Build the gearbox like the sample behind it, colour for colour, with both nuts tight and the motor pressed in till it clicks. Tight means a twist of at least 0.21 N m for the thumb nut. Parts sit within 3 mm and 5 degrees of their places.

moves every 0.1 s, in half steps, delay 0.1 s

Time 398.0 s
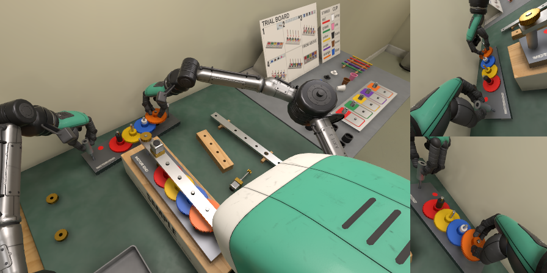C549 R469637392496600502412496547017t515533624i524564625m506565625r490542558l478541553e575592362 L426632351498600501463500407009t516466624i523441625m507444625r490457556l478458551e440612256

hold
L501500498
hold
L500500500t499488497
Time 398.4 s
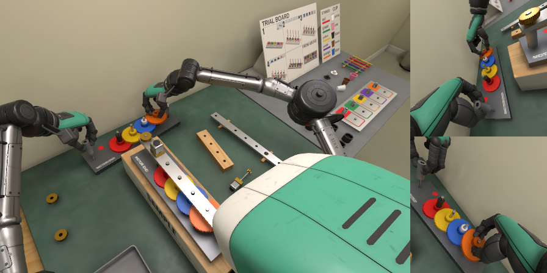C549 R469637393496600502412496547017t514533625i524564625m507566625r490542558l478541553e575592362 L426632351498600501463500407009t516466624i523441625m507444625r490457556l478458551e440613256

hold
hold
L500500500
L500502500
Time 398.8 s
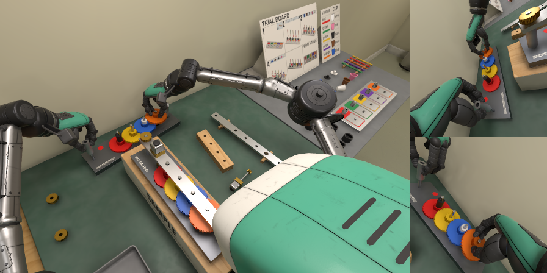C549 R469637393496600502412496547017t514533625i524564625m507566626r490542558l478541553e575592362 L426632351498600501463500407009t515466625i523441625m507444625r490457556l478458551e440613256

R500500500 L500506500
R500502500 L500510500
R500504500 L500514500
R500506500 L500516500
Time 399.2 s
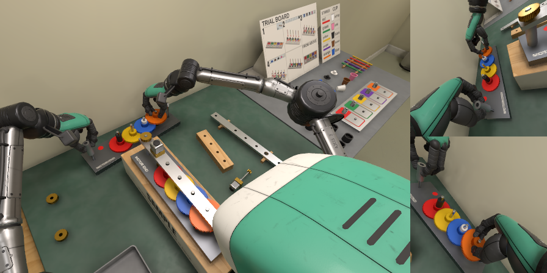C549 R469637393496600502412496547017t514533625i524564625m507566626r490542558l478541553e575592362 L426634351498600501463500407009t515466625i523441625m507444625r490457556l478458551e440613256

R500504500 L500518500
R500502500t501507498 L500520500
L500520500
R501500498 L500518500
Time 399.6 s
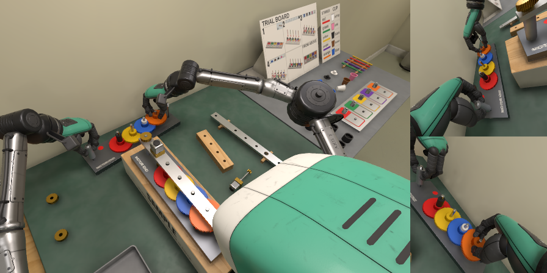C549 R469638393496600502412496547017t515533625i524564625m507566626r490542558l478541553e575593363 L426639351498600501463500407009t515466625i523441625m507444625r490457556l478458551e439616254

R501500498 L500514500
L500510500
L500506500
L500504500
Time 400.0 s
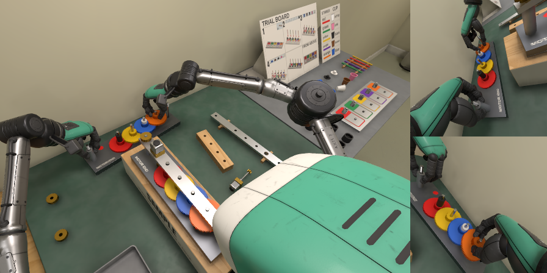C549 R469639392496600502412496547017t515533625i524564625m507566626r490542558l478541553e575593363 L426641351498600501463500407009t515466625i523441625m507444625r490457556l478458551e439617254

hold
hold
Rt501503499i499499499m500498499 Lt499494498i500503499m500502499
Rt499500500i500499500m500499500 Lt501500500i500501500m500501500
Rt500499500i500501500m500501500 Lt500501500i500499500m500499500
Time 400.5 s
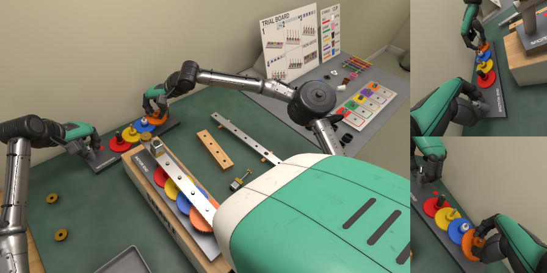C549 R469639392496600502412496547017t515533625i524564625m507566625r490542558l478541553e575593363 L426642351498600501463500407010t515467625i524441625m507443625r490457556l478458551e439618254

Rt500499500i500502500m500502500 Lt500502500i500498500m500498500
Rt500498500i500503500m500503500 Lt500502500i500497500m500497500
Rt500497500i500503500m500503500 Lt500503500i500497500m500497500
Rt500488500i500508501m500508500r500499502l500500502 Lt500507500i500491500m500490500r500501504l500502503
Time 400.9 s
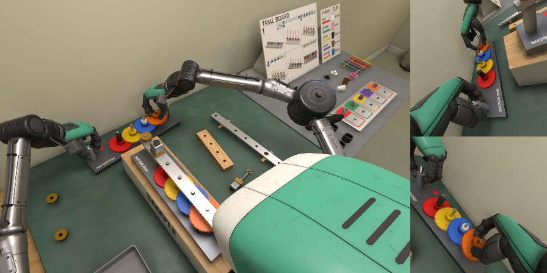C549 R469639393496600502412496547022t515531625i524566625m507568626r490542558l478541553e575593363 L426642352498600501463500407015t515469625i524439625m507441626r490457556l478458551e439618254

Rt500485499i500509500m500508499r500499504 Lt500508500i500491500m500489500l500501503
Rt500490499i500506500m500505499r500500504l501498503 Li500494500r500502507l501502506
Rt500496500m500501500r500500504l501498503 Lt500503500l501501503
Rr500500502l501499503 Lr500499503l500500502
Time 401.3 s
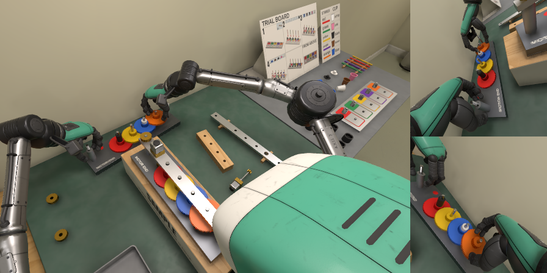C549 R469639392496600502412496547042t515518624i524575625m507576625r490542562l478539555e575593363 L426642352498600501463500407032t515477625i524430625m507430626r490459562l478460555e439618254

Rr500500502 Lr500500502l500500502
Rr500500502l500500502 Lr500500502
Lr500501503
Rr500499501l500500502 Lr500501501l500500501
Rr500499501 Lr500501501l500500501
hold
R500496500 L501498498l501501501
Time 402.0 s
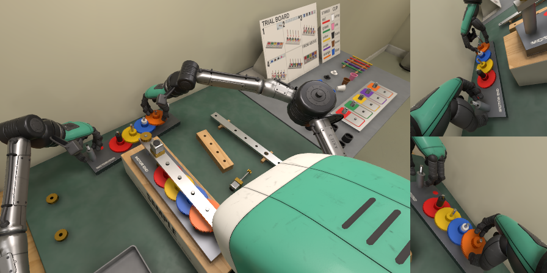C549 R469639393496600502412496547042t515518625i524575625m507575625r490541565l479539560e575593363 L426642352498600501463500407033t515478625i524430625m507429626r490460566l478460558e439618254

R500492500 L501494498
R500482500 L500488500
R500470500 L500480500e499484502
R503460500 L501472498
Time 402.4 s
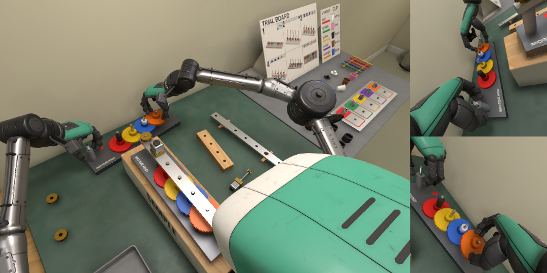C549 R469637393496600502412496547042t515518625i524575625m507575625r490541566l479539560e575592362 L426641351498600501463500407033t515478625i524430625m507429626r490460566l479461559e439617254

R504452498500498500500e499480492 L501466498
R513450497501494498500 L501456498
R522458495501486498500 L499454494
R534472494500478500500 L492460491500504500500
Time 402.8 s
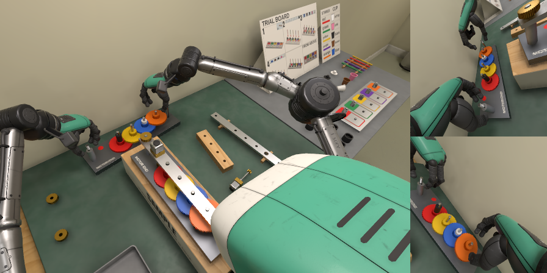C549 R470627392496600502411496545042t515518625i524575625m507575625r490541566l479539560e575589361 L426633351498600501463500407033t515478625i524430625m507429626r490460566l479461559e439613255

R546486492498472499500 L483472486498508499500
R553498489500468497500 L471484478498512499500
R556500489500466497500 L462494471500516500500
R556500489498464496500 L459502468498516499500
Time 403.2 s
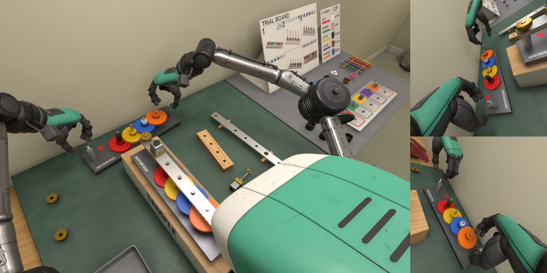C549 R479624391497600502404497526042t515518625i524575625m507575625r490541566l479539560e584591364 L422627348499600501458500409033t515478625i524430625m507429626r490460566l479461559e440610257

R554500488498464496500 L459506468498516499500
R554500488497464497500e540514505 L463514472498516499500
R557502488497466497500 L470522477500514500500
R554500485500466497500 L479530485500512500500
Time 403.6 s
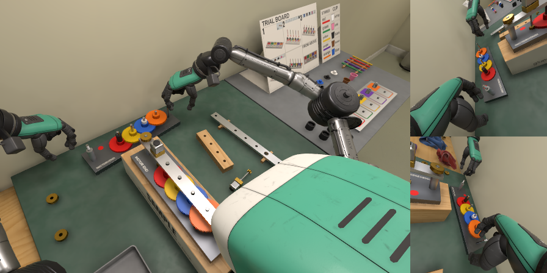C549 R491624388498600501400498500042t515518625i524575625m507575625r490541566l479539560e594595366 L413629342500600500447500415033t515478625i524430625m507429626r490460566l479461559e442608259

R547506482501464498500 L485536490498510499500
R536506478500464500500 L490532494500506500500
R532506474500466500500 L495524496499504502500
R529506472500466500500 L497516497499504502500
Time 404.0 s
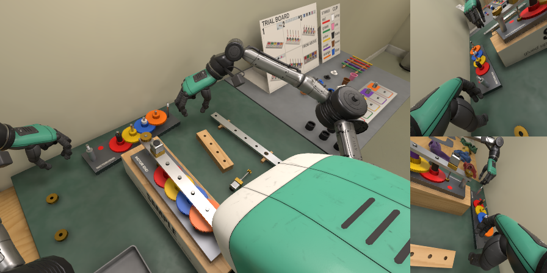C549 R501625384498600501404499473042t515518625i524575625m507575625r490541566l479539560e600598366 L409636339501600500441500419033t515478625i524430625m507429626r490460566l479461559e442610260

R527506471502466501500 L500512497
R526508472502466501500e513506500 L500506497
R524508471500464503500
R526506472500466503500
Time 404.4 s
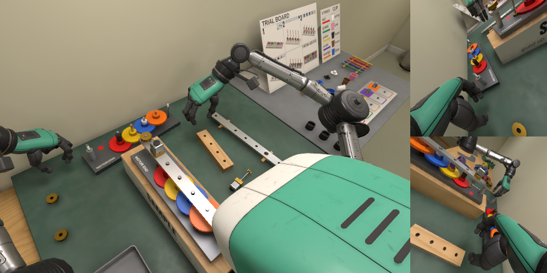C549 R507626378497600502414498449042t515518625i524575625m507575625r490541566l479539560e604601367 L409639339500600500440500420033t515478625i524430625m507429626r490460566l479461559e442612260

R526504472502466501500 L500498500
R526506472502466501500
R524508471502466501500
R524508471502466501500e506502499
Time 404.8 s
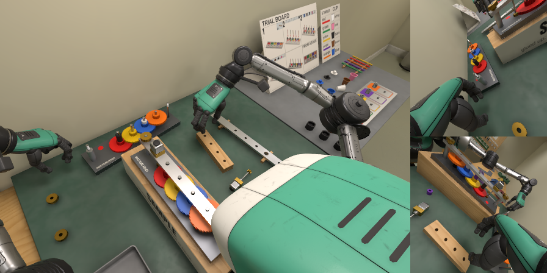C549 R513628371494600502432498426042t515518625i524575625m507575625r490541566l479539560e606604367 L409639339500600500440500420033t515478625i524430625m507429626r490460566l479461559e442612260

R526506472502466501500
R527504473502466501500
R526506472500464503500
R523506472500464503500
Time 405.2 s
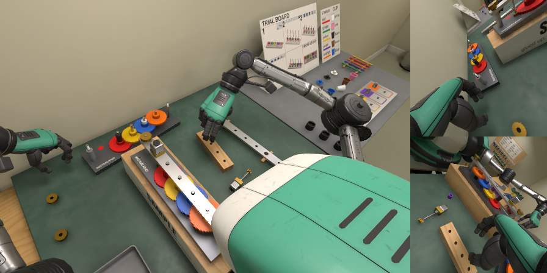C549 R518629366492600502451498413042t515518625i524575625m507575625r490541566l479539560e607604367 L409639339500600500440500420033t515478625i524430625m507429626r490460566l479461559e442612260

R523506472502466501500 L500498500
R525506474502468501500
R525506474502468501500e503498500
R520506475502470501500 Le500496497
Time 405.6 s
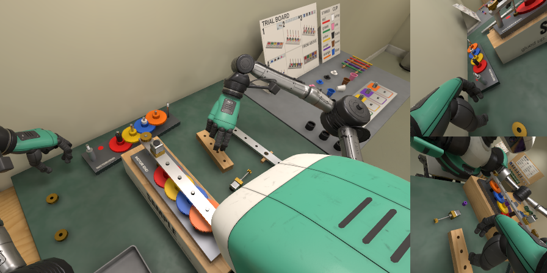C549 R524631359489599501478499402042t515518625i524575625m507575625r490541566l479539560e608606367 L408639339500600500440500420033t515478625i524430625m507429626r490460566l479461559e442612260

R518506478502476501500
R515502482502480501500
R514504486500484500500
R508502491500488500500
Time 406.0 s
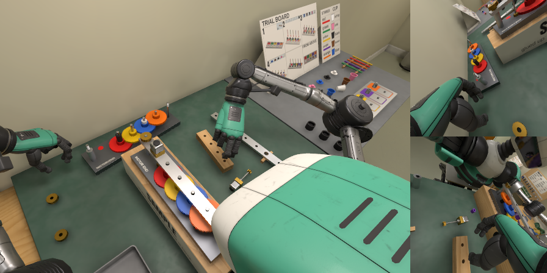C549 R527632355488599501495500400042t515518625i524575625m507575625r490541566l479539560e609605367 L408639339500600500440500420033t515478625i524430625m507429626r490460566l479461559e442611260

R505502494500492500500
R504500495500496500500
hold
R500498500
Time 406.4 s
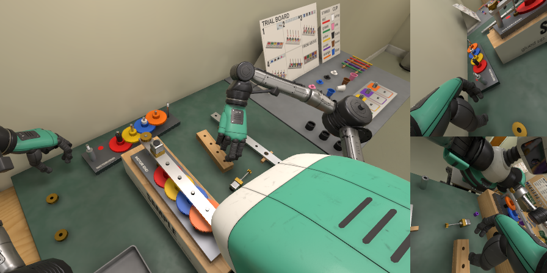C549 R529632354488599500501500400042t515518625i524575625m507575625r490541566l479539560e609606367 L408639339500600500440500420033t515478625i524430625m507429626r490460566l479461559e442611260

hold
hold
R500500497500498500500t500506500i500495500m500495500
R501500496500496500500
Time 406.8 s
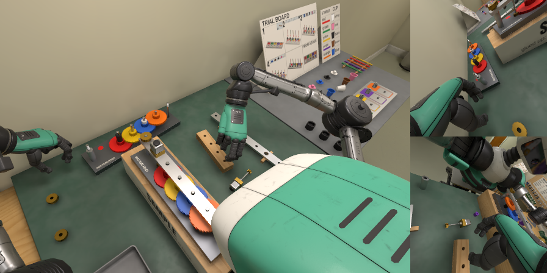C549 R528632354488599500501500400042t515518625i524575625m507575625r490541566l479539560e608606367 L408639339500600500440500420033t515478625i524430625m507429626r490460566l479461559e442611260

R502500494500494500500t500502500i500498500m500498500
R502500491499492502500t501505499i499498500m500498499r500500499l500500499
R503500487499488502500t500501500i500499500m500499500r500500501l501500500
R503502484499484502500t501504499i500498500m500497500r500499500l500500499
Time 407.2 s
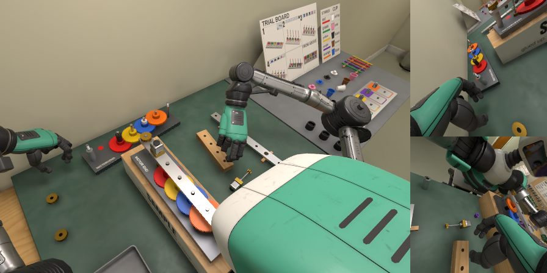C549 R529632352487599499506499400033t515523625i524571625m507571625r490541566l479539560e608606367 L408639339500600500440500420033t515478625i524430625m507429626r490460566l479461559e442611260

R503502481500482503500t501507498i500496499m500496499r500500497l500501498
R504500480499480504500t500499500i500500501m500499500r501500500l500501500
R505500478497476503500i500501500m500501500r500500501l500500501
R505502475497472503500
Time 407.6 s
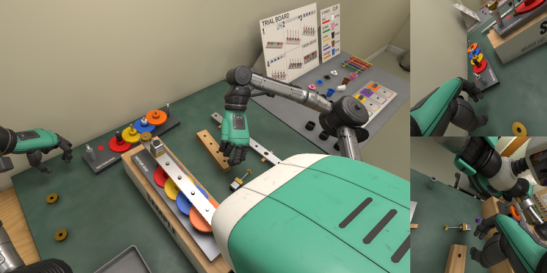C549 R529633348485599496521499402026t516527623i524568625m507568625r490540565l479540558e606607367 L408639339500600500440500420033t515478625i524430625m507429626r490460566l479461559e442611260

R505504473497472503500
R506504474497474503500
R505504475500472503500
R505502475499472504500
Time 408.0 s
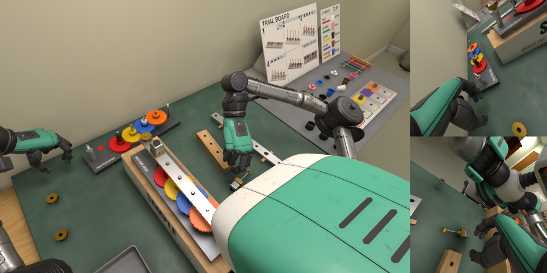C549 R530634343484598491539498408030t515524624i524569625m507569625r490540566l478539560e604607368 L408639339500600500440500420033t515478625i524430625m507429626r490460566l479461559e442611260

R505504475497474503500e486496501
R506504474497474503500
R506502474497472503500
R506502474497472503500
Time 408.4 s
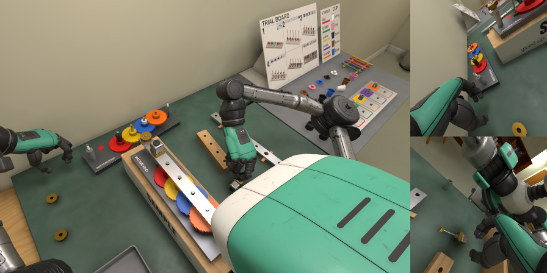C549 R531635336484598486559499420031t515524624i524569625m507569625r490540566l478539560e600607368 L408639339500600500440500420033t515478625i524430625m507429626r490460566l479461559e442611260

R505504473497472503500
R503504474499474504500
R502504473497474503500
R499506473497472503500e474496499
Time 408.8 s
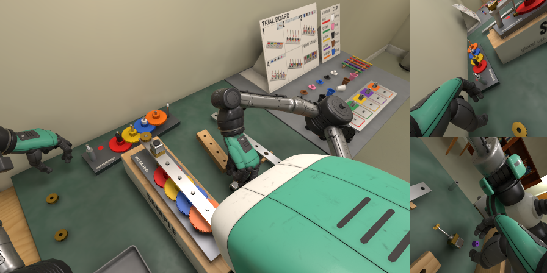C549 R532635331484597482573500432031t515524624i524569625m507569625r490540566l478539560e597608369 L408639339500600500440500420033t515478625i524430625m507429626r490460566l479461559e442611260

R496508471497472503500
R493510468496474502500
R493512471496476502500
R492512475496478502500
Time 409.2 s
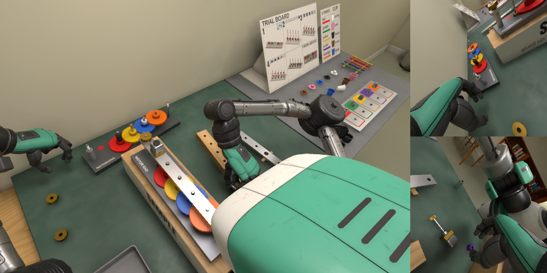C549 R531638324487596476587500451031t515524624i524569625m507569625r490540566l478539560e589609369 L408639339500600500440500420033t515478625i524430625m507429626r490460566l479461559e442611260

R494516479496484502500
R496522483499490502500
R497524487
R498522490500498500500e496504499
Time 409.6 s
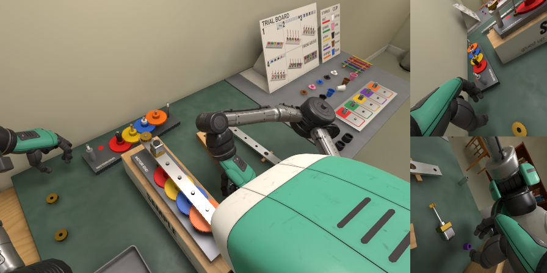C549 R530641320488596473592500460031t515524624i524569625m507569625r490540566l478539560e586610369 L408639339500600500440500420033t515478625i524430625m507429626r490460566l479461559e442611260

R497516495
R497510497
hold
hold
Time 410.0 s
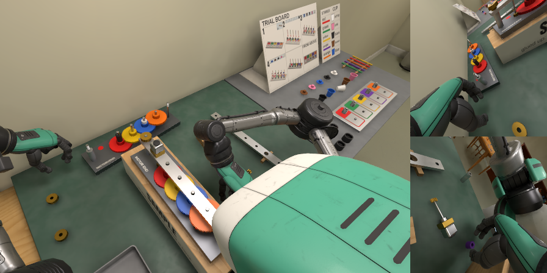C549 R529645319489596473592500461031t515524624i524569625m507569625r490540566l478539560e585611368 L408639339500600500440500420033t515478625i524430625m507429626r490460566l479461559e442611260

hold
hold
R501500498
R501502498
R501504498
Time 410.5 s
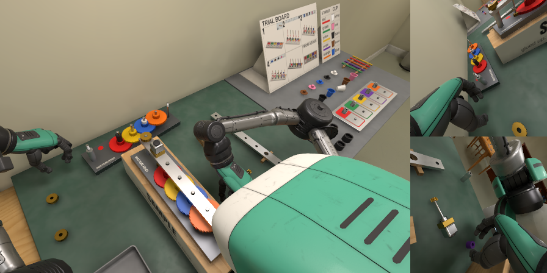C549 R529645319489596473592500461031t515524624i524569625m507569625r490540566l478539560e585612369 L408639339500600500440500420033t515478625i524430625m507429626r490460566l479461559e442611260

R500508497
R500510497
R499512494
R499514494
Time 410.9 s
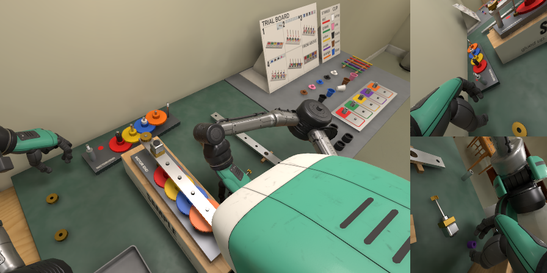C549 R529648318489596473592500461031t515524624i524569625m507569625r490540566l478539560e585613369 L408639339500600500440500420033t515478625i524430625m507429626r490460566l479461559e442611260

R499514494
R499514494
R499514494
R499510494
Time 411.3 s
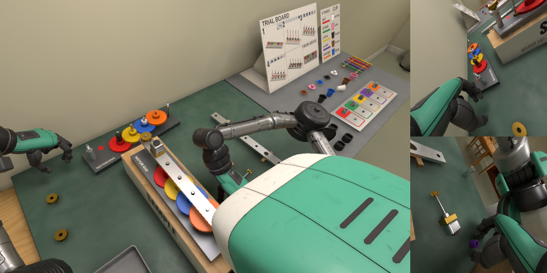C549 R529651317489596473592500461031t515524624i524569625m507569625r490540566l478539560e584614369 L408639339500600500440500420033t515478625i524430625m507429626r490460566l479461559e442611260

R499506494
R500504497
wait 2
Rt500505500i500497500m500495500
hold
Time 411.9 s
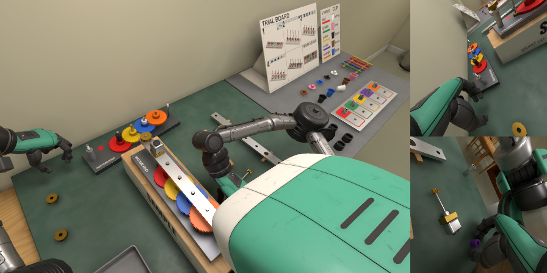C549 R529652316489596473592500461030t515524624i524569625m507569625r490540566l478539560e584615369 L408639339500600500440500420033t515478625i524430625m507429626r490460566l479461559e442611260

hold
Rt500504500i500496500m500495500
Rt500504500m500495500
Ri500496500
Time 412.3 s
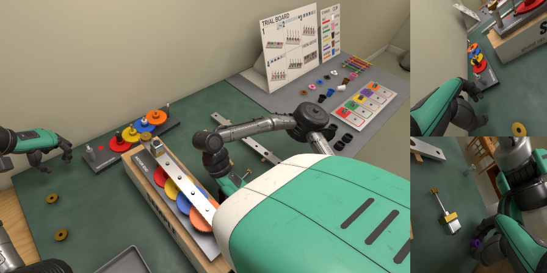C549 R529652316489596473592499461021t515530624i524567625m507563625r490540566l478539560e584615369 L409639339500600500440500420033t515478625i524430625m507429626r490460566l479461559e442611260

Rt500504500i500495500m500495500
Rt500504500i500495500m500495500
Rt500504500i500495500m500495500
Rt500499500i500494500m499500500
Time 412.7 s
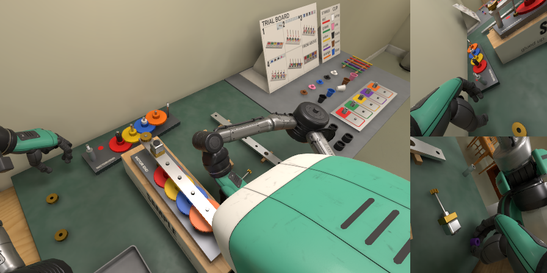C549 R529652316489596473592499461014t515533624i524565626m507559626r490540566l478539560e584615369 L409639339500600500440500420033t515478625i524430625m507429626r490460566l479461559e442611260

Ri500494500
Ri500493499m500501499
Ri500492499
Rt500503499i500497499m500499499
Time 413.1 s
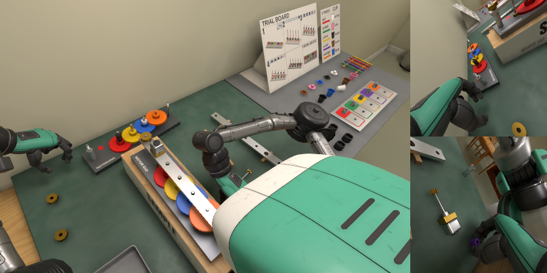C549 R529651316489596473592499461013t515532625i524561626m506558625r490540566l478539560e584615369 L409639339500600500440500420033t515478625i524430625m507429626r490460566l479461559e442611260

Rt501508498i499497499m500497499r500500499l501500499
Rt501512497i499496498m500495499r500500497l501500497
Rt501510497i499495498m500496499
Ri499494498r500500497
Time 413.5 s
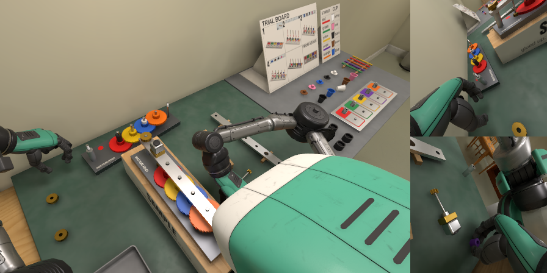C549 R529652316489596473592500461011t515533624i524560626m506557625r490540565l479539559e584615369 L409639339500600500440500420033t515478625i524430625m507429626r490460566l479461559e442611260

Rr500500497l501500497
Rt501508498
Rr500500497
R497500500r500501497l500500498
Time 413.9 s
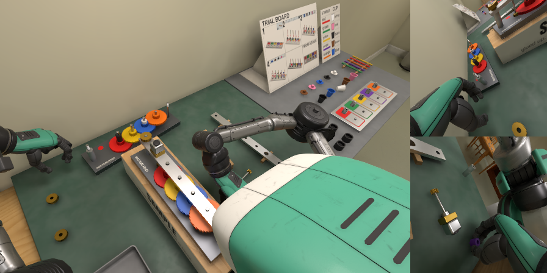C549 R529652316489596473592500461010t515533624i524560626m506557625r490540561l480539555e584615369 L409639339500600500440500420033t515478625i524430625m507429626r490460566l479461559e442611260

R497498500
R499494502
R502490501t501506499i499496499m500498499r500501498l500501499
R503488503r500501499e504488501
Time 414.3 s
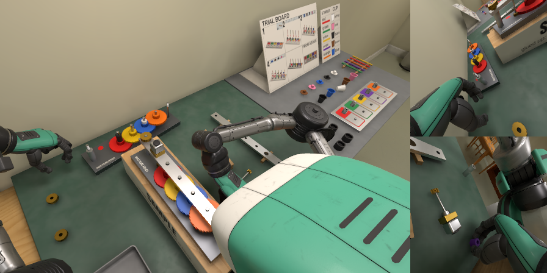C549 R529651316489596473592500461010t515533624i524560626m506557625r490540559l479539553e583615369 L408639339500600500440500420033t515478625i524430625m507429626r490460566l479461559e442611260

R502486504r500502499
R502484504l500501500
R502482504
R502486504
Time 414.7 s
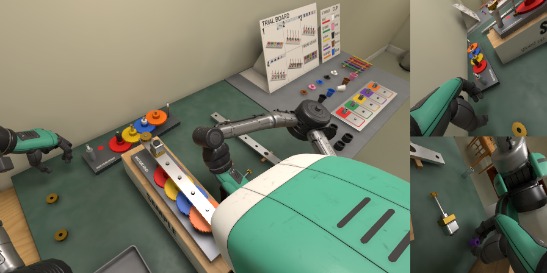C549 R529648317489596473592500461011t515533625i524560626m506557625r490542557l479540552e584613369 L408639339500600500440500420033t515478625i524430625m507429626r490460566l479461559e442611260

R503488503
R503490503
R502492501r500500501
R502494501
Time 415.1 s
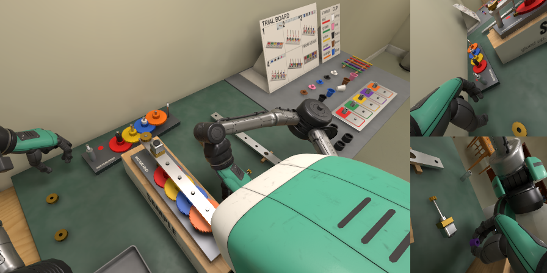C549 R529645318489596473592500461011t515533625i524560626m506557625r490542557l478541552e585612369 L408639339500600500440500420033t515478625i524430625m507429626r490460566l479461559e442611260

R502496501
hold
hold
R502494501
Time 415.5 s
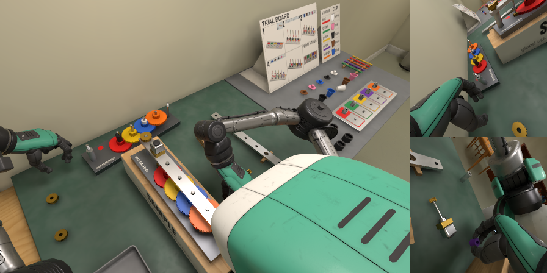C549 R530645318489596473592500461011t515533625i524560626m506557625r490542558l478541553e585612369 L408639339500600500440500420033t515478625i524430625m507429626r490460566l479461559e442611260

R502486504500502500500
R502478507501506498500
R502474510501510498500
R503472515503514500500
